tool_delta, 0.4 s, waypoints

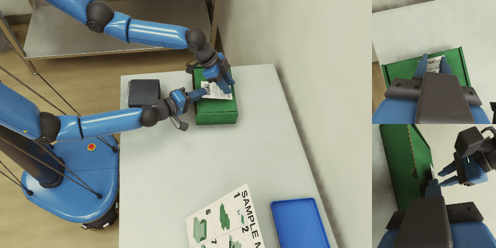R 62 855 650, 83 13 54, 15 -99 0, 0. L 158 841 669, 57 80 -20, -34 0 -94, 32. Base. Camera 1827, 0 86 52, 100 0 0

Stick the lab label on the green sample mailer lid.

R500499500 L498500503 B500500500
